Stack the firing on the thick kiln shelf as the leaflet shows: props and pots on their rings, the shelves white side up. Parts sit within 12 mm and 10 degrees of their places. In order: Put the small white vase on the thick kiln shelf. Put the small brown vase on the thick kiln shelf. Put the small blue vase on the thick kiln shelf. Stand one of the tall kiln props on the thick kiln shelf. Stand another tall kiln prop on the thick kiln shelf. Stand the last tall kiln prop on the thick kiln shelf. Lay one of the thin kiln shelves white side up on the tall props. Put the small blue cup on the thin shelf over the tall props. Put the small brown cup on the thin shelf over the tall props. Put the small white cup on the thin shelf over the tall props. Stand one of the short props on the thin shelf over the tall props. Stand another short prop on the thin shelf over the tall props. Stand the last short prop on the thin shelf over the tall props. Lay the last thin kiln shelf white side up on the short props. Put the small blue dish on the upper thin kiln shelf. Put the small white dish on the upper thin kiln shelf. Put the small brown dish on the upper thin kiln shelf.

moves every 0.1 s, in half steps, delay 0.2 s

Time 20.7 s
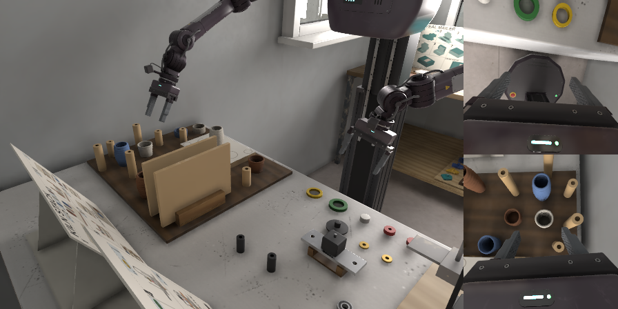C529 R427615531462585464431501573076e508521596 L598631475472596500433480571110e699548475

R488500504502508500500
R498496500
hold
hold
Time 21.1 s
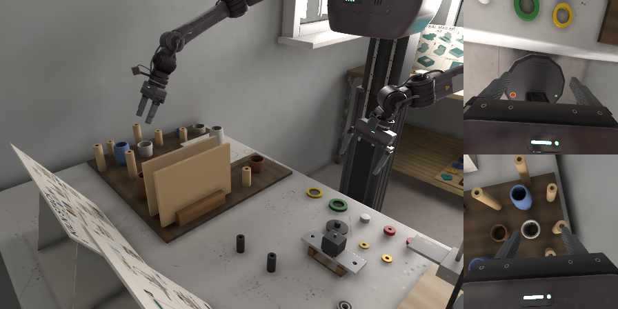C529 R419616532459586472444500583076e506523588 L598631475471596500433480571110e699548475

hold
hold
R504498499
hold
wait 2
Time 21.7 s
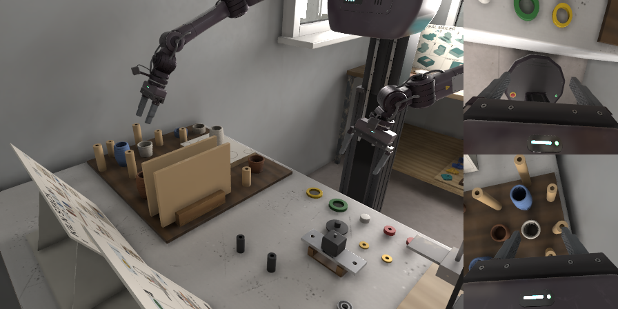C529 R419616532459586471443500582076e506524588 L598631475471596500433480571110e699548475

B500500504
B500500516
B500500532
B500500546
B500500557
B500500564
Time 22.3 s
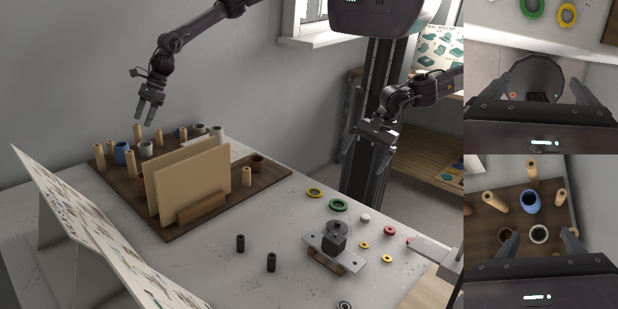C529 R419616522460586469439500580076e503524582 L601631474472596498429480568110e702548479

B500500566
B500500563
B500500556
B500500544
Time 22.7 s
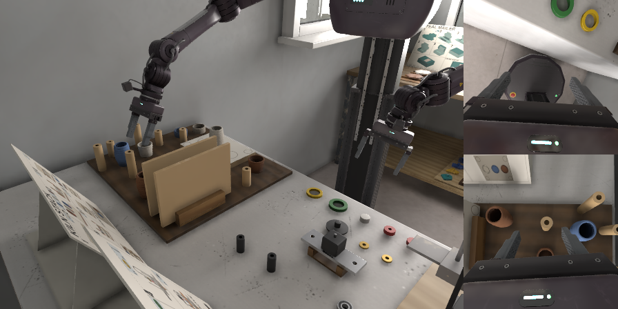C529 R425616484467586462425500567076e495524559 L612631471472596493418480553110e710548496

B500500530
B500500514
hold
hold
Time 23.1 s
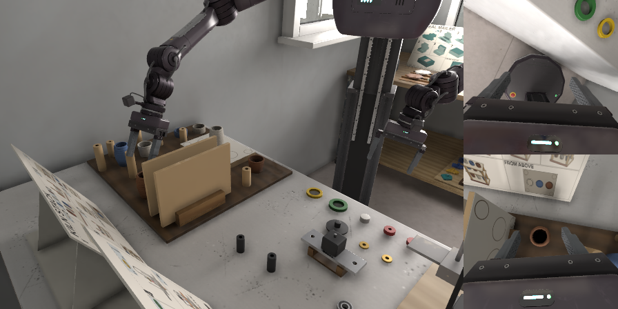C529 R433616457472587458417500555076e493524541 L621631470473596489411480541110e715548508

hold
hold
hold
R502516502
